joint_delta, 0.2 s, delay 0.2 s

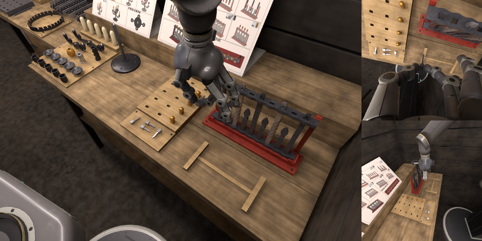R joints -22 30 -44 109 10 59 38, 550 -125 225, 0 -1 -100, 1 -100 1, 7, tips 0 -17 175, 30 94 176, 0 14 178, -30 94 176. Torso joints 834. Base. Camera 170 -303 668, 52 33 -79, 47 -88 -6

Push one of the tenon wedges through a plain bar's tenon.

R557567522371491578474493t500506498i500500500m500490496r500501500 B500500500
